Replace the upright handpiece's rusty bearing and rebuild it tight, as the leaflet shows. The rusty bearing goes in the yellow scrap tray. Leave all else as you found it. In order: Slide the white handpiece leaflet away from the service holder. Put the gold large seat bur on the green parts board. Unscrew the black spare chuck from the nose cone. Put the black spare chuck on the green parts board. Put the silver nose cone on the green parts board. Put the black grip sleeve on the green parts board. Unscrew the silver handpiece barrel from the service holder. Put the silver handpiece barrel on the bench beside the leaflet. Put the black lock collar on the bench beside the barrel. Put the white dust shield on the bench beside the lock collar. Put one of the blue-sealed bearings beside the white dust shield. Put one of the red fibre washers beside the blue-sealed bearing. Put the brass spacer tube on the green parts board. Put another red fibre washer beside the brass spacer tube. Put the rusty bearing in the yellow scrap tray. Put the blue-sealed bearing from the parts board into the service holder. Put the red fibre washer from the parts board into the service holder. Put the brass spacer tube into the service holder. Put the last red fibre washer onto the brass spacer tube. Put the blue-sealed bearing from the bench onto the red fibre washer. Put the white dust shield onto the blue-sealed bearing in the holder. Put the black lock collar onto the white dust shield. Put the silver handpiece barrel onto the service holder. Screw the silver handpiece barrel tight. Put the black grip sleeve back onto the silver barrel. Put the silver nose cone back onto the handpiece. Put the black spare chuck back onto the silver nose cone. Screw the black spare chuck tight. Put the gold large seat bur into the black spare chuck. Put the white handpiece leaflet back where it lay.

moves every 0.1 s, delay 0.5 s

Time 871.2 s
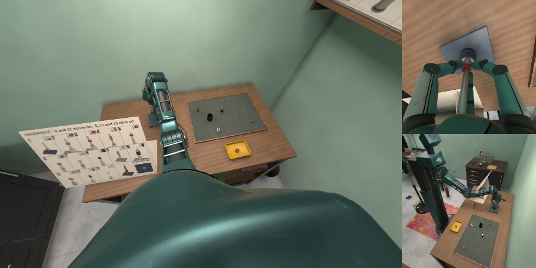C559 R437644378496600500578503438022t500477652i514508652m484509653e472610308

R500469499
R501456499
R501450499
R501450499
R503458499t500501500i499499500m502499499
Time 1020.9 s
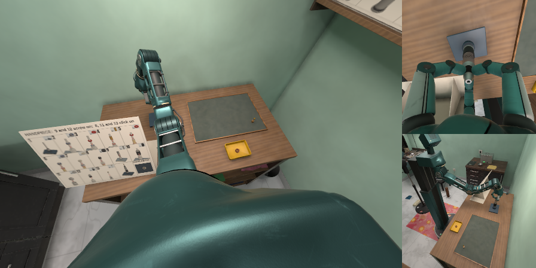C559 R436625378500600498576499435014t500484636i513507635m487508635e468601313

Rt500502499i498498498m503498498
R501500500501499500500t500499500i501500500m499500500
Rt500499500
R501499499501495500500t500498500i501501500m499501500
R501499499500477500500t500497500i502501500m498501500
R501500499500457500500i502501500
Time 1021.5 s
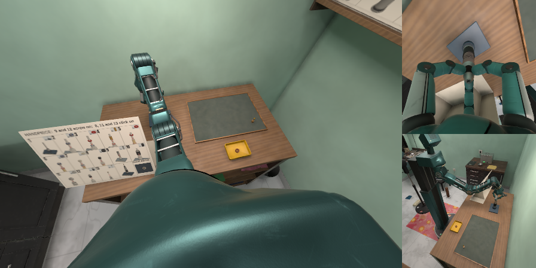C559 R436625378500600499561499421014t500484636i513507635m487508635e467602312

R501500499500446501500
R501499499500443501500i502501500m499501500
R500499499500443501500
R500499499500447501500t500503501i498499501m502499501
R500499499500465501500t500505501i497498501m504498501
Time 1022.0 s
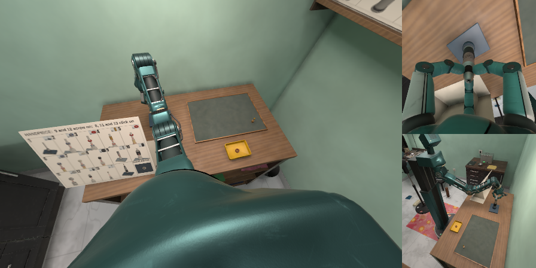C559 R436625378501600500577499436020t500481636i515509636m484509636e469600313

R500499499500485500500t500505500i496498500
Rt500500499i496497500m505497500
R501500499500503500500t500501499i499500500m501499499
R501500499500521500500t500507495i491495494m509495493
R501500499500540500500t500514491i484491486m517490485
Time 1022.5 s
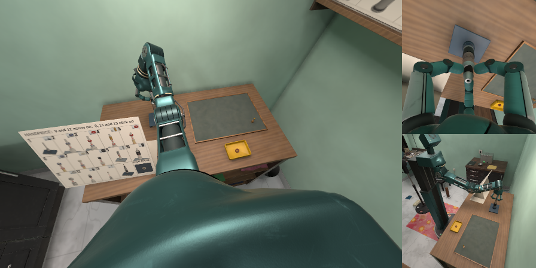C559 R436625378500600500597500526020t500482637i516509636m484509637e471584321

R501500499500553500500t500517488i481489483m520488482
R500499499501557500500t500517487i480488481m521488480
R500499499501558500500
R500499499501557501500t500515489i482490484m518489484
R500499499500540501500t500506496i492495494m509495494
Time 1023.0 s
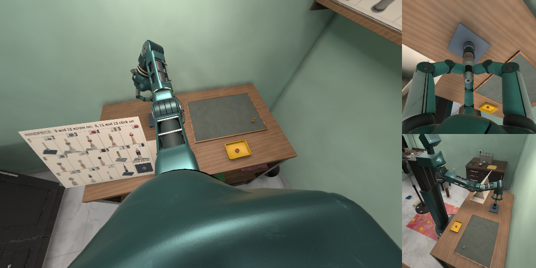C559 R436625378500600500599500514014t500484636i512507636m487507636e471590319

Rt500499500i500500501m500500501
Ri501500500m499500500
R501499500500497500500t500498500i502501500m499501500
R500500499500481499500t500498500i502501499m499501499
R501500499500460499500t500496500i503502500m498501499
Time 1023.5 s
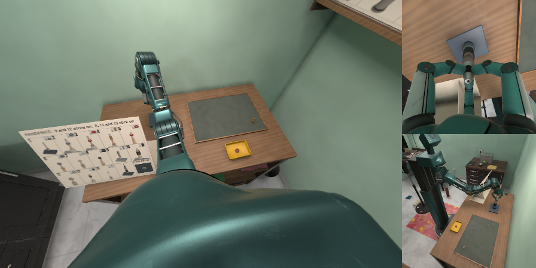C559 R436625378500600500567500425013t500484636i512507636m487507636e468602311

R501500499500447500500t500498500i502501500m498501499
R501500499500443501500i502501500
R501500499499442501500
R500500499500444500500t500503500i499499500m501499500
R500499498500461501500t500506500i496498500m504498500
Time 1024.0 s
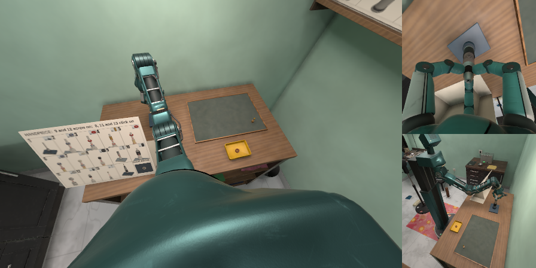C559 R436625378501600500574500433019t500481637i515509636m485509637e469600313

R500500498500482501500
R501500499500495500500t500502500i496498500m504498500
R501500499500500500500t500501499i498499499m502499499
R501500499500517500500t500508494i490494492m511494492
R501500499500537500500t500515489i482490484m518490484
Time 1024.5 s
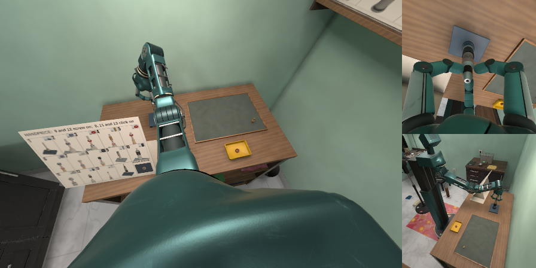C559 R436625378501600500597499524021t500481637i516509636m484509636e471585321

R501500499500551500500t500518486i480488481m521488480
R501499498500556500500t500517487m521488481
R501499498501558500500i480488482
R501499499501559500500t500516488i481489483m520488482
R500499499501544501500t500508495i490494493m510494493
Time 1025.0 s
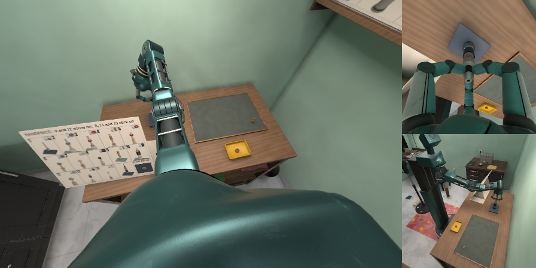C559 R436625378500600500599500517014t500484636i513507635m487508636e471589319

Rt500499500i499500500m501500500
R500499499500504500500i501500500m499500500
Rt500498500i501501500m499501500
Rt500498499i502501499m499501499
Rt500497499i503501499m498501499
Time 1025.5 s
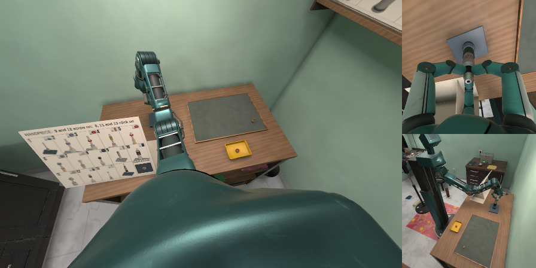C559 R436625378500600500569500427014t500485636i512507635m487508636e468602311

Rt500498500
R501500499500486500500
R501500499500464500500i501501501
R501500499500448500500i501501501m499501501
R501500499500444500500
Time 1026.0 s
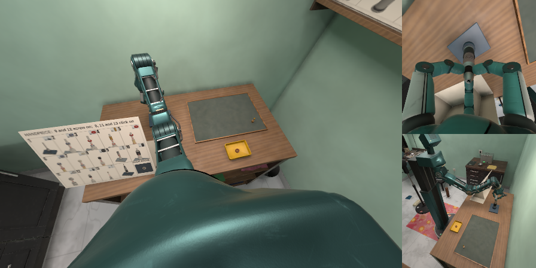C559 R436625378500600500562500422020t500481636i515509635m484509636e467602311

R501499499500443500500
R501499500499443501500t500501500
R500499499499456501500t500505500i496498500m504498500
R500499498500478501500
Rt500499500i496498500m504497500
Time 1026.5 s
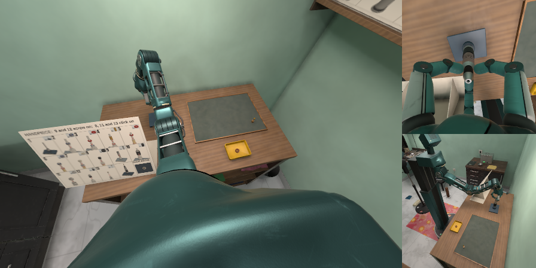C559 R436625378501600500596499473023t500480636i517510636m483510636e470597316

R501500498500499500500t500498500i496498501m504497500
R501500499500512500500t500504497i496498497m505497496
R501500499500533500500t500512493i487493489m513493489
R500501499500549500500t500517489i481489482m520489482
R500500499500556500500t500517488i480489482m521488481
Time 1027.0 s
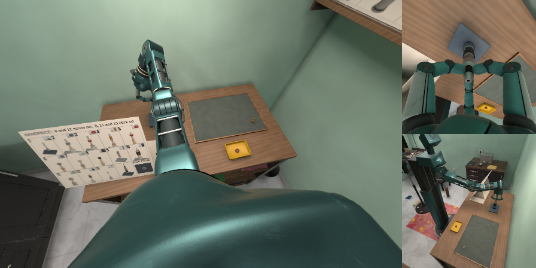C559 R436625378500600500595500532017t500483637i514508636m485508637e471583321

R500499499501558500500
R500499499501559500500
R500499499501548500500t500509494i488493491m513493490
R500499500501526500500t500501499i499499499m502499499
Rt500499500i501500500m499500500
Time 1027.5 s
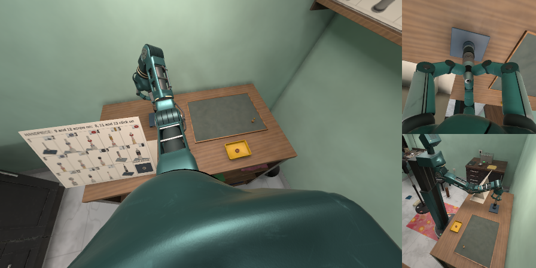C559 R436625378500600499597500474014t500484636i512507635m487507636e471596316

R500500500500499500500t500498500i501501500m499501500
R500500499500488500500t500498499i501501499m499501499
R501500499499468500500t500497499i502501499m498501499
R501500499499451499500t500498500
R501500499500444500500i502501500
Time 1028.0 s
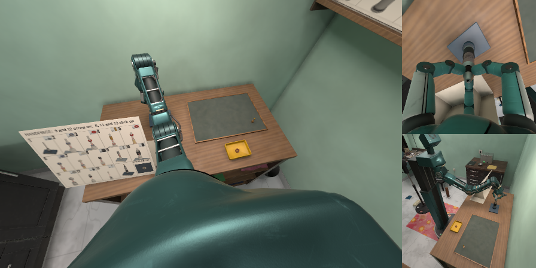C559 R436625378500600500561501421016t500483636i513508636m486508637e467603311

R500500499500442501500t500500501i502501501m499501501
R501500499500443501500i502501501
R500499499500453501500t500505501i497498501m504498501
R500499498500474501500
R500499498500491500500t500505500i496498500m505497500
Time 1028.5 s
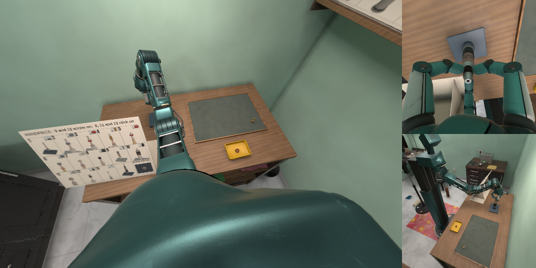C559 R436625378501600500595499468022t500480635i516509635m484509636e470597315

R501500498500498500500t500499499i496498500m501500499
R501500499500508500500t500505496i493496495m508495494
R501500499500529500500t500512491i485491487m516491486
R501500498500547500500t500513491m517490486
R501499498500555500500i486492488
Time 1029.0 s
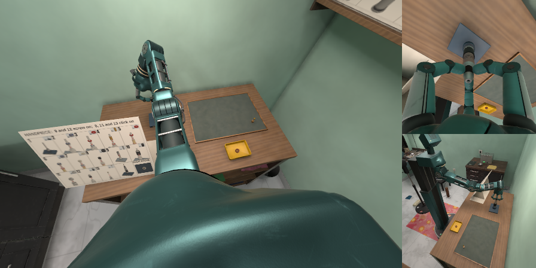C559 R436625378500600500595500531016t500483637i514508637m486508637e471584321

R500499499500557500500t500514491i484490486m518489485
R500499499501558500500t500516489i482489483m520488482
R500499499501552501500t500511493i487492490m514492489
R500499499501531501500t500502499i497498498m504498498
Rt500499500i501500500m499500500
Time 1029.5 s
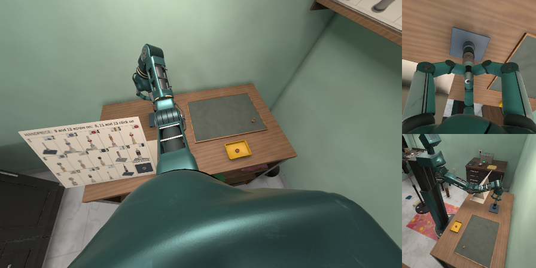C559 R436625378500600500597499477014t500484636i512507635m487508636e471595316

R500499500500500499500t500498500i501501500m499501500
R501500499500491499500t500498499i501501499m499501499
R500500499500472499500t500497499i502501499m498501499
R501500499500454500500t500498500i502501500m498501499
R501500499500445500500
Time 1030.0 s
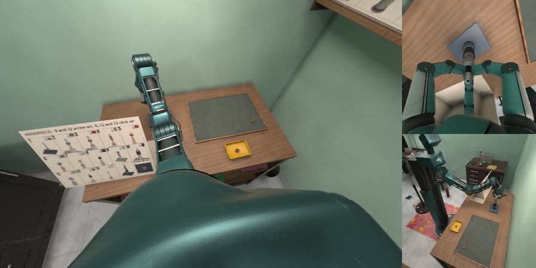C559 R436625378499600500561501421015t500483636i513508636m486508637e467603311

R501500499500443501500i502501500
R500500499499442501500i502501500
R500499499499449501500t500504501i497498501m503498501
R500499498500469501500t500505501i497498501
R501499498500488500500t500505500i496498500m504498500
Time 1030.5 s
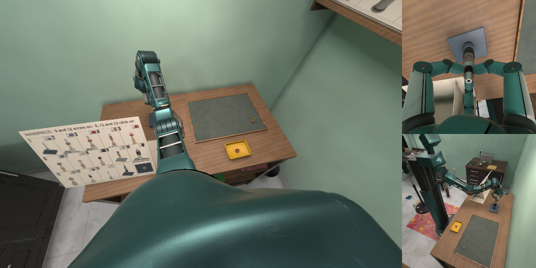C559 R436625378501600500593499464022t500480636i515509636m483510636e470598315

Rt500500499i496497500m501500500
R501500499500500500500t500504497i494496496m506496496
R501500499t500511492i486492489m514492489
Rt500513491i485491486m516491486
R501499498501506500500
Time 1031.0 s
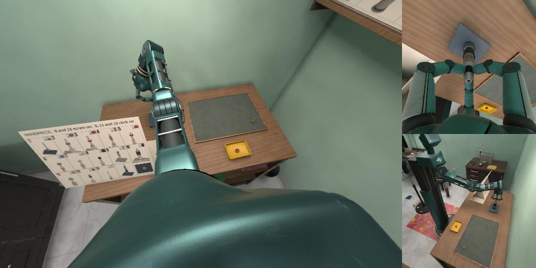C559 R436625378500600500595500532016t500484637i514508637m485508637e471583321

R501498498501525500500m516491487
R501498498500543500500t500513491i485491487
R501499499500554500500t500514490i483490485m517490485
R501499499500557500500t500515489i482489483m519489483
R501499499501558500500t500516487i480488481m521488481
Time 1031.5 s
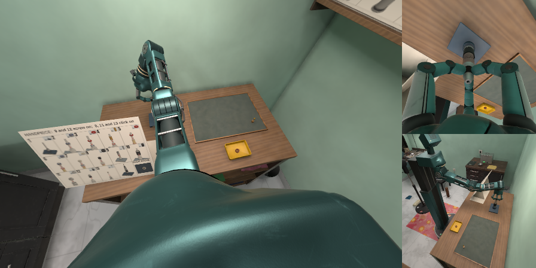C559 R436625378500600500595500530014t500484636i512507636m487508636e471584321

R500498499501555501500t500513491i484491487m516490487
R500498499501535501500t500504497i494496496m506496496
Rt500499500i501500500m499500500
Rt500498500
R500499499500495499500t500498500i502501500m499501500
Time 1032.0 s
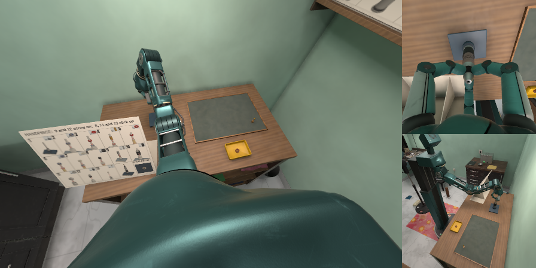C559 R436625378501600499583499444013t500485636i512507636m487508636e469600314

R501500499500477499500t500498499i502501499m499501499
R501501499500457500500t500497500i502501499m498501499
R501501499500445500500t500498500
R501500499499443500500i502501500
R501499499499443500500
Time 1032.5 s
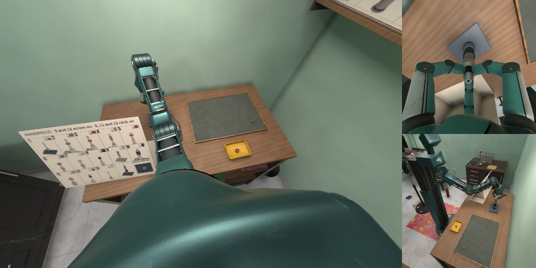C559 R436625378500600500563500423018t500482636i514508636m485509637e467602311

R500499498500447501500t500503501i498499501m502499501
R499499498500464501500t500505501i497498501m504498501
R500500498500485501500t500505500
Rt500502500i496498500m505497500
R502500499500503500500t500500499i499500499m501499499
